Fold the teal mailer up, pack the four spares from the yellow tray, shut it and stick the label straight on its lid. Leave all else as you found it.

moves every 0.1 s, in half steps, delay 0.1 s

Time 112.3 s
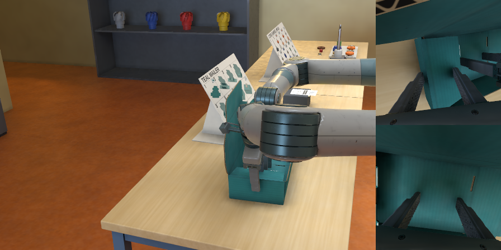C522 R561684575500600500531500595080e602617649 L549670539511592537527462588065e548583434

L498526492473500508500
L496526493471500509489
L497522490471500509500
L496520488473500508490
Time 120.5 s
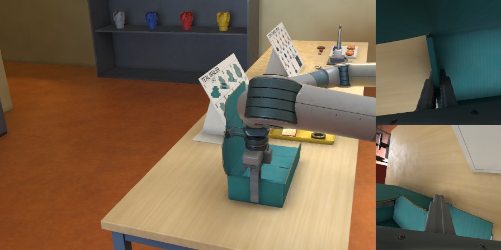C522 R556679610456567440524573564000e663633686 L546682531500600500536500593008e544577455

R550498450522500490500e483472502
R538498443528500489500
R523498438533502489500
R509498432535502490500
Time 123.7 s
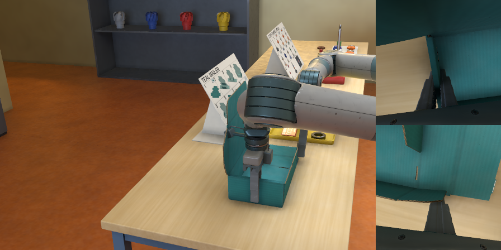C522 R592680596488597479535524591000e643620682 L546682531499600500536500593008e544576455

R434492492489498497500
R436494473492498493500
R440496460495498491500
R449496448496496488500
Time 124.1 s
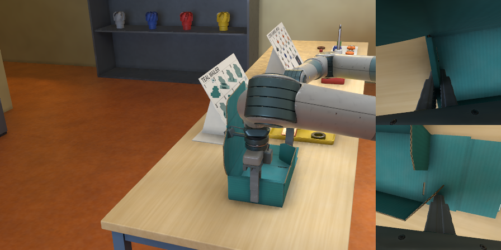C522 R581679593493596473534527590000e636621678 L546682532499600500535500594008e544576455

R460496442496496488500e428500455
R473496446494496489500
R483498452495498491500
R493500463497498495500
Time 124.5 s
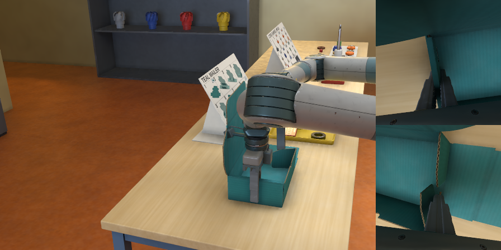C522 R575679584501596471534527590000e625621671 L546682531499600500536500593008e544576456

R499500469
R500500479
R501500486
R501500493
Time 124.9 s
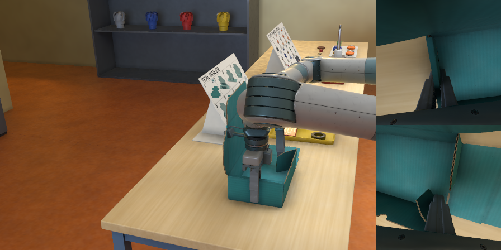C522 R575679580502596471534527590000e622621669 L546682531499600500536500593008e544576455

R502500499
R502498520502502504500
R500494543507502505500
R502492576512502505500
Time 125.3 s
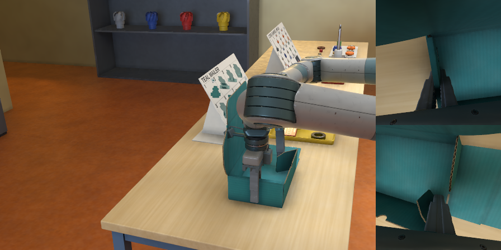C522 R575679582500596472534526590000e624621670 L546682531499600500536500593008e544576455

R503492598516502505530
R509494613522502504500
R514496615529502503540
R520502605530502500540e534472525
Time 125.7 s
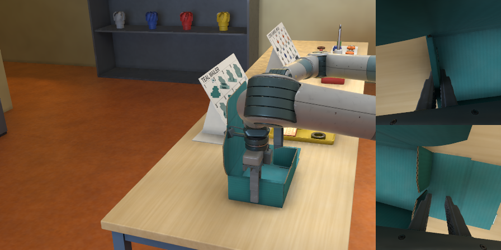C522 R576678600497599483535517592043e632617676 L546682531499600500536500593008e544576455

R520508592526502497540
R516514564519502497540
R509518538514500497540
R504518516508500498519
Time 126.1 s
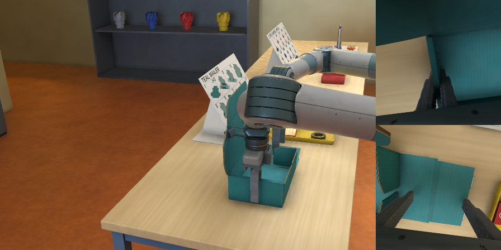C522 R579680613499600496536505593123e636615679 L546682531499600500536500593008e544576455

R503516505
hold
hold
hold
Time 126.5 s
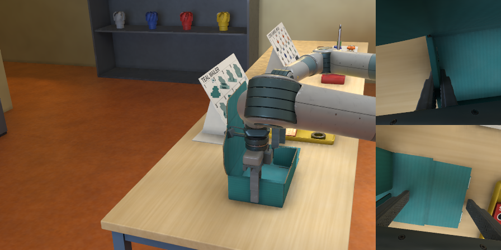C522 R579682614499600497536503593128e636615679 L546682531499600500536500593008e544576455

hold
hold
hold
R501500497
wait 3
R498506501
R496512502
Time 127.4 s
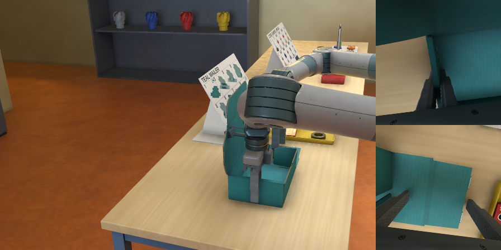C522 R579683614499600497536503593128e636616679 L546682531499600500536500593008e544576455

R497516499
R499514498
R501508497
hold
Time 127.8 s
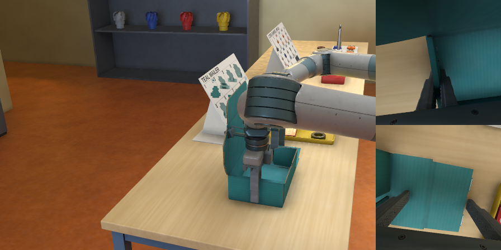C522 R578685614499600498536502593128e635617678 L546682531499600500536500593008e544576455

hold
R501504490
R501502486
R499502482
R496502484
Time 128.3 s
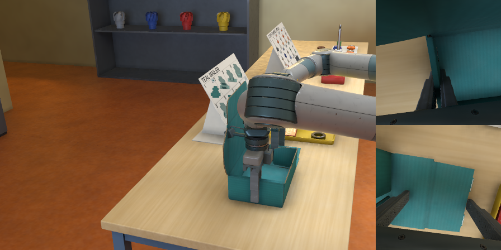C522 R578685613499600498536502593128e635617678 L546682531499600500536500593008e544576455

R495498487
R493490488496500502500
R495480487491500505500
R497466486483500507500
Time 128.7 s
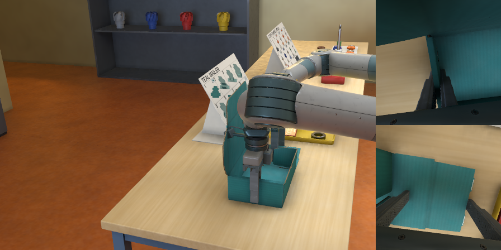C522 R578684612499600497536503593128e634617678 L546682531499600500536501593008e544576455

R499456485476498511500
R496452484472498511500
R494450481468498513500
R493452479468500513500
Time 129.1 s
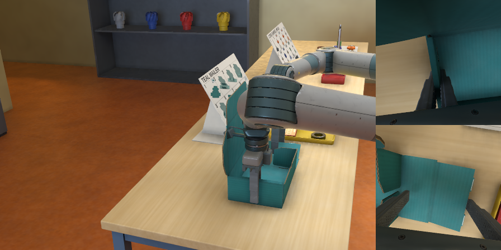C522 R578677612494599484535517592128e641616682 L546682531499600500536501593008e544576455

R492456477472500511500
R491462475476500511500
R492476477
R494488481
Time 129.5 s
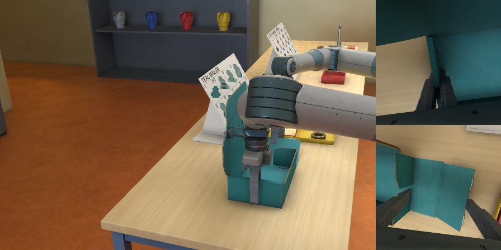C522 R577670610490596474535528589128e646615684 L546682530499600500536501593008e544576455

R496498484490498503500
hold
hold
hold
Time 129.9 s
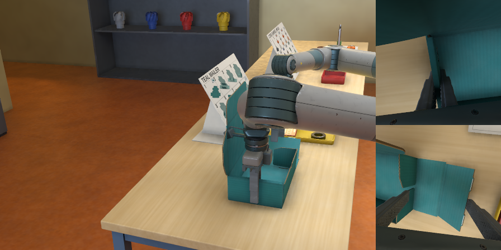C522 R577669610490596473534529589128e646615684 L546682530499600500536501593008e544576455

R498488488483500507500
R498474488474500512500e543504516
R497458486465498515500
R496448484458498516500
R494444481458500516500
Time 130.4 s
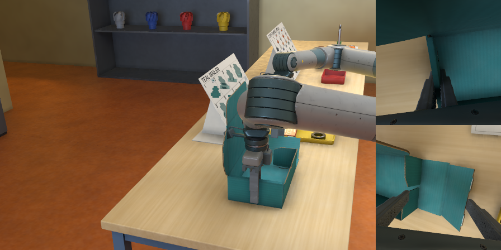C522 R576664609485591461532541585128e654615687 L546682531499600500536501593008e544576455

R491448475462500514500
R490456465470500512500
R487466455480500509492
R483476448
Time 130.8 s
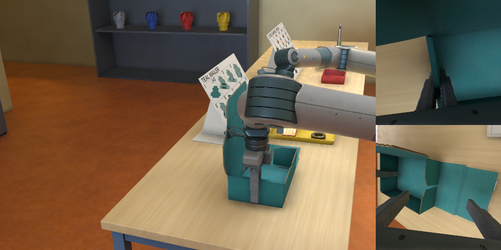C522 R575656604479580444529560575127e659617688 L546682531499600500536500593008e544576455

R481486444498500501485
R480490442505500497500
R482490442510500497483
R482486442510500497500e427478474
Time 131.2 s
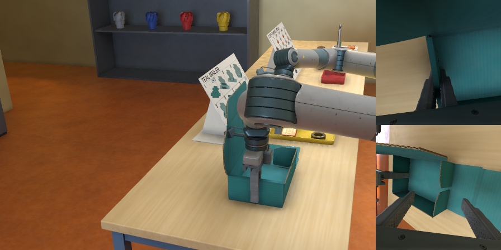C522 R571654595479580443529561574091e649617685 L546682531499600500536500593008e544576455

R482484442510500497484 Le498504505
R480484442510500497500e427478467
R478488442508500498490
R479500445505500497500
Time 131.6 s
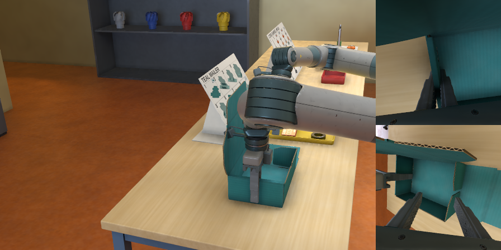C522 R568651585480583448530555578062e637612679 L546682531499600500536500593008e544576456

R482508450505500497500
R486512457
R490518465504500500500
R493520474
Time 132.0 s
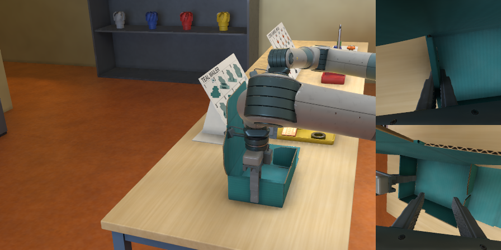C522 R565653577482585451530552580062e628613674 L546682531499600500536500593008e544576456

R494518485503500501503
R497512490
R500504496500500500497
hold
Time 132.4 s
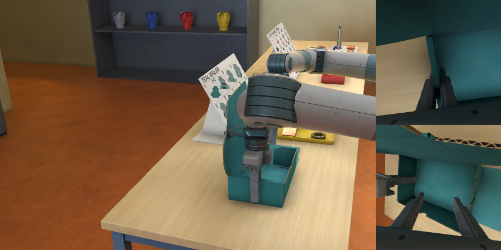C522 R564656574482586452530551580063e626614673 L546682531499600500536500593008e544576456

hold
hold
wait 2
R508498519506500499514
R515496540513500495536e512476509
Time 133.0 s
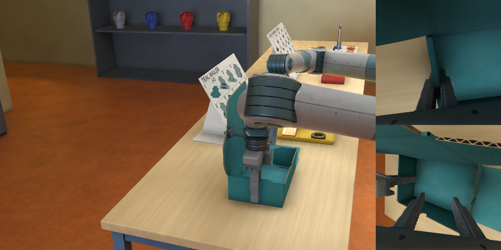C522 R564656575482586452531551580062e626614673 L546682531499600500536500593008e544576456

R526498570521500493500 Le497508504
R536504592528500489516e529462521
R541518605532500487500 Le500514500
R541522610532500487514e535472522
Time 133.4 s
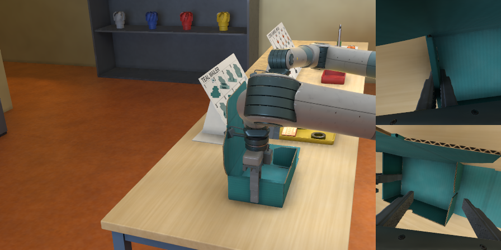C522 R569657589487593465533537587109e631608677 L546682531499600500536500593008e544575456

R539534606532500487500
R536534601532500487505
R533548587530500488500
R528562569528500489500
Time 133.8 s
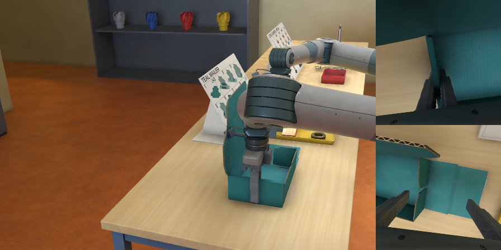C522 R575663607494598483535518592128e637606680 L546682531499600500536500593008e544576455

R521578548525500491500
R512586530521500493500
R507576517515500494500
R501560511510500497500e487522493
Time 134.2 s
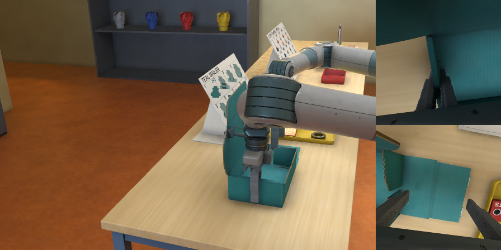C522 R578677614499600495535505593128e636611679 L546682531499600500536500593008e544576455

R503542505 Le497506504
R502532504e498512496
R502520499
R504518498
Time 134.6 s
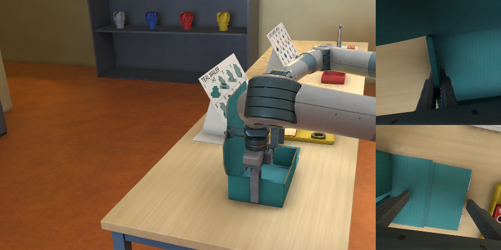C522 R578683614499600498535503593128e636612679 L546682531499600500536500593008e544576455

R501510497
hold
hold
R500504491
R500504487
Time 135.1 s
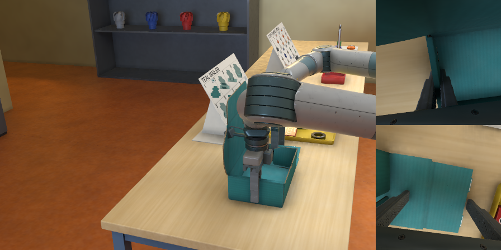C522 R578685614499600498535502593128e635614679 L546682531499600500536500593008e544576456

R498502483
R498502483
R500500487
R501498488
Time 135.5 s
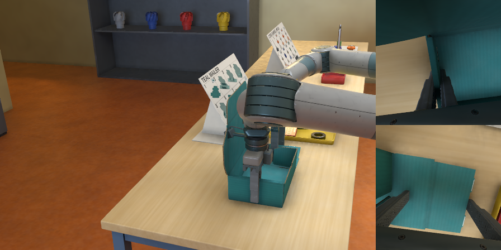C522 R578685613499600498535502593128e634614678 L546682531499600500536500593008e544576456

R501492488496500502500
R499484489493500504500
R498472488487500505500
R498462488483500507500
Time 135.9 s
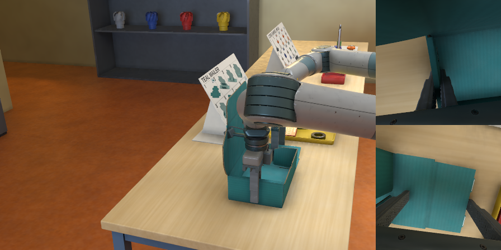C522 R578683612498600496536505593128e636613679 L546682531499600500536501593008e544576456

R496456488475500509500
R496454488472500511500
R495454487468498513500
R497454486470498512500
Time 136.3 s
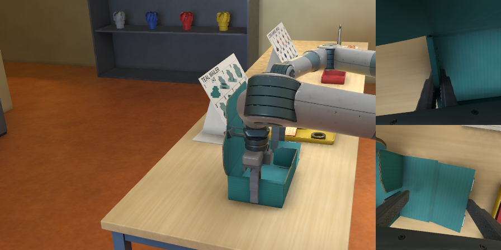C522 R578676612493598482535519592128e643613683 L546682531499600500536501593008e544576455

R496456484472500511500
R496462484475500509500
R499474489483500507500
R499486494
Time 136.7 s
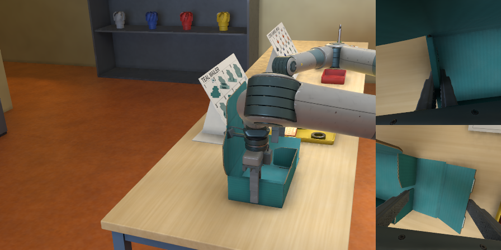C522 R577670610488594469534534588128e650613685 L546682531499600500536500593008e544576455

hold
hold
R501498497498500501500
hold
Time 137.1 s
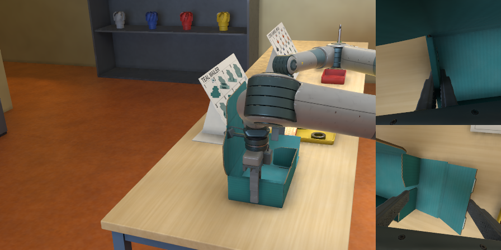C522 R577669610488594467533535588128e650613686 L546682531499600500536500593009e544576456

R501496497
R497488490496500502500
R492476481492500502500
R488470470488500504500
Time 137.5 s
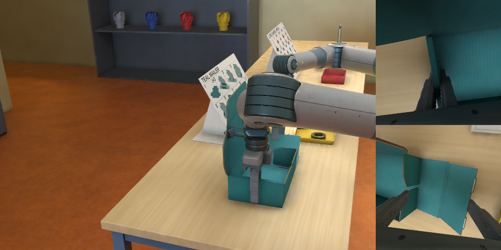C522 R577667609487593465533537587128e651613686 L546682531499600500536500593008e544576456

R486468462488500504500
R485468456489500506500
R482470450489500506492e475494491
R480470450488500504500
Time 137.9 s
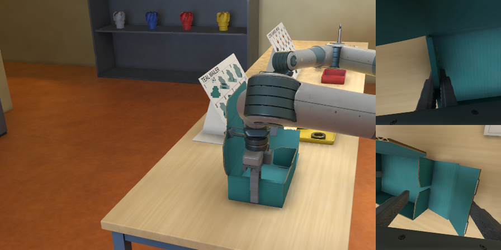C522 R574663603485591460532542585128e649613685 L546682531499600500536500593008e544576456

R480470450488500504484
R482466450488500504500
R483466448487500505482
R483464448488500504500
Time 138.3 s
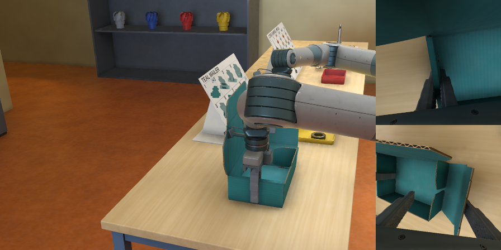C522 R570657594483587454531549581088e642611682 L546682531499600500536500593008e544576455

R480466447490500503484
R479470443493500504500
R479478445493500504490
R480494447496500502500
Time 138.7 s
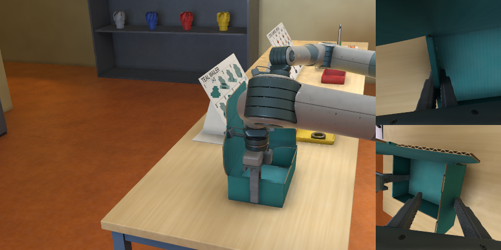C522 R567652584481585450530553579063e636611679 L546682531499600500536500593008e544576455

R483508452500500500500
R485518456504500498500
R488522461506500499500e461500474
R491520471504500498497
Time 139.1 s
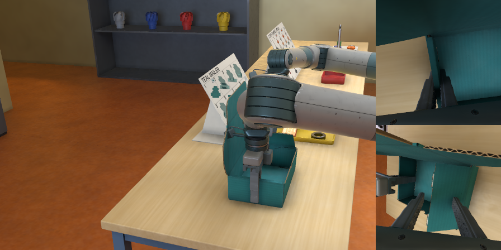C522 R564653578482585451531552580063e630611676 L546682531499600500536500593008e544576455

R495518478500500500507
hold
R500508491498500501500
hold
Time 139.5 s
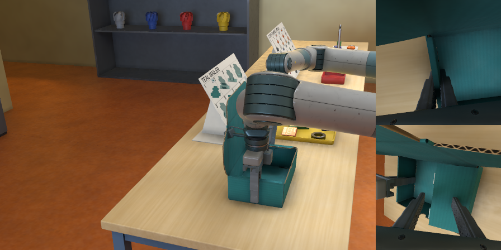C522 R563656575482586452531551580060e626611673 L546682531499600500536500593008e544575456

hold
hold
hold
hold
hold
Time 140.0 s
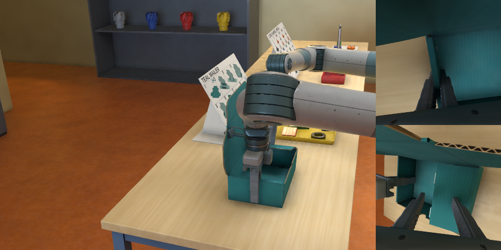C522 R563656574482586453531551580060e626611673 L546683531499600500536500593008e544575456

R503506505504500498500
R507510512510500497480
R510516519519500492500
R510516519523500492480
R509516513530500488500
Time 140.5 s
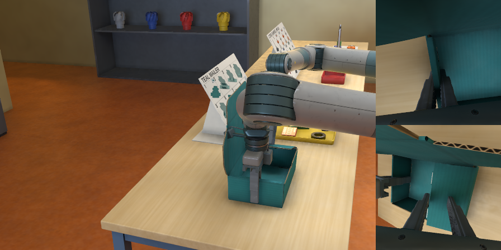C522 R564658576484590459532544584026e625610672 L546683531499600500536500593008e544575456

R506512506534500486500
R506506506535500485500
R508504511534500486514
R510502519525500491500
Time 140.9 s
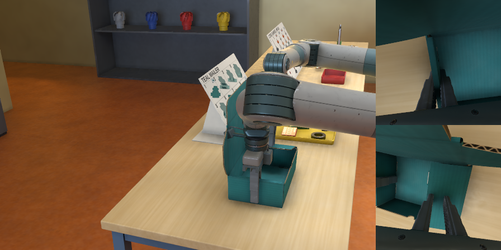C522 R565660578492597479535523591036e615602664 L546683531499600500536500593008e544575456

R512502523515500494520
R512504526504500498500
R510506522495500503517
R509512516483500507500
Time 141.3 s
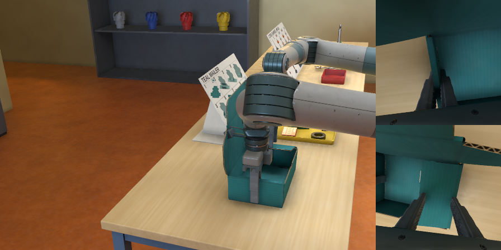C522 R566660581494599484535517592070e614600663 L546683531500600500536500593008e544575456

R504516507472500511500
R502524499464500513500
R500528496465498515500
R500532496
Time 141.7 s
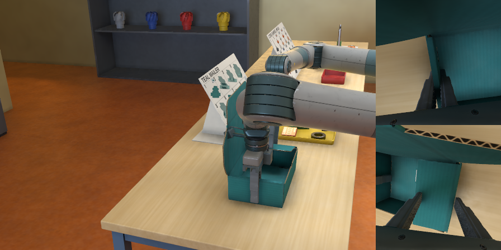C522 R567664582487593465533537587073e626610673 L546683531499600500536500593008e544575456

R500534496491500505500e515526508
R501536497504500498500
R500538500511500494496
R502536504517500493500
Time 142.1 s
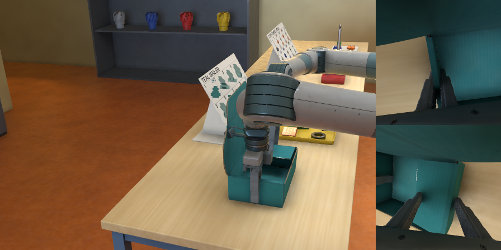C522 R566670582486592464533539586071e627614674 L546683531499600500536500593009e544575456

R503536505519500494491
R504536507519500494500
R504536507520500491491
R506534511525500491500
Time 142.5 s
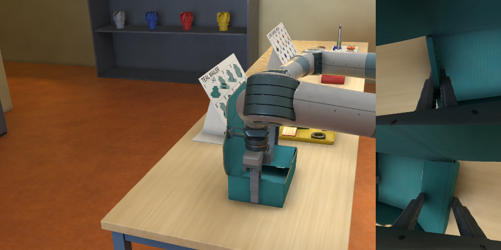C522 R567676584490596474534528590053e622614670 L546683531499600500536500593008e544575456

R505532509528500489491
R506528511533500489500
R505522509534500486488
R505514509528500489500
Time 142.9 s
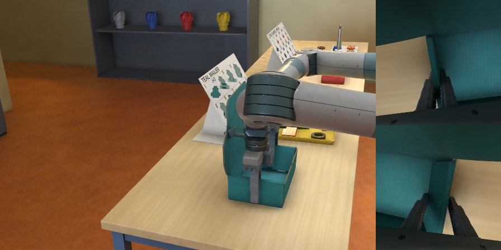C522 R568681585497600492535509593033e614611663 L546683531499600500536500593008e544575456

R504508507519500494485
R505504509
R506502511504500500490
R507504510502500499490
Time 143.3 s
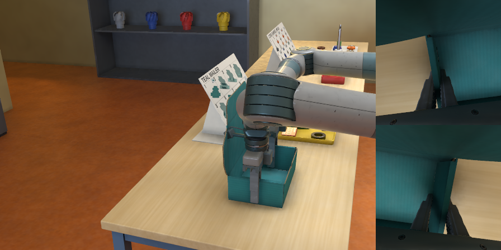C522 R568682586499600499536501593025e611610660 L546683531499600500536500593008e544575456

R508506511504500498490
R507506510504500498490
R507506508504500498490
R506506506502500499491
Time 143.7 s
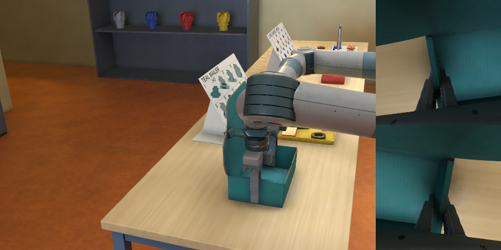C522 R568682587500600499536501593014e612610661 L546683531500600500536500593008e544575456

R505506504502500499493
R504506503502500499494
R503504501502500499495
R502504499500500500495
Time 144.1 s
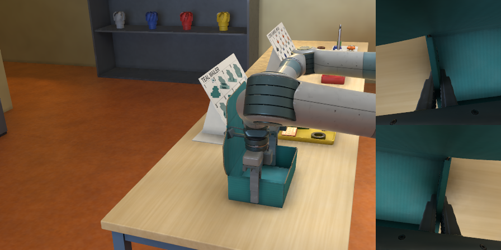C522 R569682588500600500536500593009e612610661 L546683531499600500536500593008e544575456

hold
hold
R502504499500500500526 L502500499500500500526
R503502501500500500536 L502500499500500500536
R502498499 L502494499
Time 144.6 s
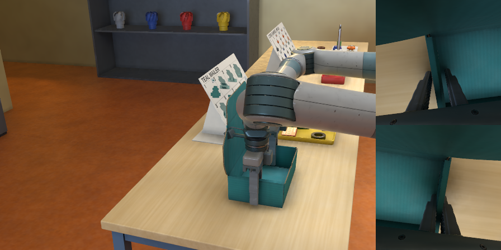C522 R569683588500600500536499593039e612610661 L546683531500600500536500593044e544576456

R502486499 L503484501
R501464497 L503466501
R502444499 L501448502
R502422499 L499426503
